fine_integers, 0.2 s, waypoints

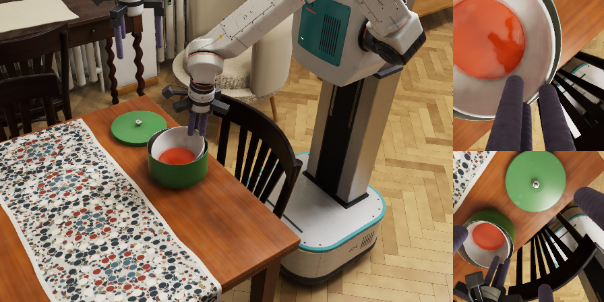R 695 -146 304, 0 0 -100, 0 -100 0, 116. L 622 45 108, 0 -17 -99, -49 -86 14, 20. Camera 1237 976 937, -48 -61 -63, -81 59 4
69535,-14616,30377,31411,-4,-36,11600,62191,4547,10767,28836,-7546,673,2011

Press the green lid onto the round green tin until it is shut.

69479,-14549,30393,31409,-4,-16,11600,62831,4523,11292,28831,-7549,701,2011
